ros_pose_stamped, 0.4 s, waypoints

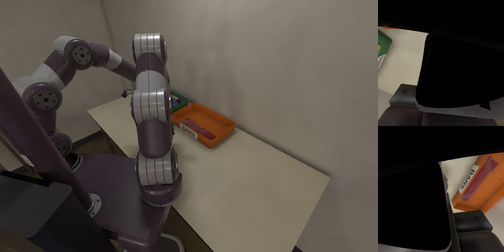R 459 -58 221, 5 0 -100, 100 0 5, 3. L 457 50 222, 6 0 -100, -100 0 -6, 5. Base. Camera -230 -363 760, 75 21 -62, 25 -97 -3
right_pose: {position: {x: 0.4592, y: -0.0578, z: 0.2209}, orientation: {x: 0.706, y: 0.708, z: 0.017, w: 0.016}}
right_gripper: {position: 0.0033}
left_pose: {position: {x: 0.4573, y: 0.0501, z: 0.2224}, orientation: {x: -0.708, y: 0.706, z: -0.018, w: 0.021}}
left_gripper: {position: 0.0045}
base: {forward: 0.0000, left: 0.0000, turn_left: 0.000}

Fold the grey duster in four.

right_pose: {position: {x: 0.4621, y: -0.0569, z: 0.2195}, orientation: {x: 0.706, y: 0.708, z: 0.016, w: 0.016}}
right_gripper: {position: 0.0059}
left_pose: {position: {x: 0.4602, y: 0.0513, z: 0.2209}, orientation: {x: -0.708, y: 0.706, z: -0.017, w: 0.020}}
left_gripper: {position: 0.0064}
base: {forward: 0.0475, left: 0.0211, turn_left: -0.157}
